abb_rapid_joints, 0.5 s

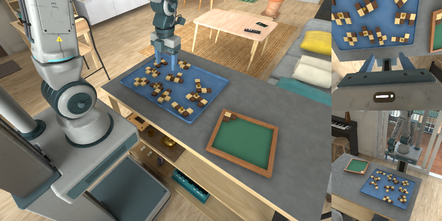R joints 4 10 -3 126 0 45 -7, 431 -44 233, 0 0 -100, 0 -100 0, 71. Torso joints 580. Base. Camera -40 -448 637, 50 44 -74, 64 -77 -3
MoveAbsJ [4.1,9.7,-2.8,125.5,0.4,45.0,-7.1], vmax, fine, tool0;
g_MoveTo 71.0;
Set_torso [580.0];
Set_base [0.0,0.0,0.0];

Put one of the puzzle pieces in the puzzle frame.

MoveAbsJ [-5.3,22.1,0.4,118.3,-0.3,39.5,6.0], vmax, fine, tool0;
g_MoveTo 45.9;
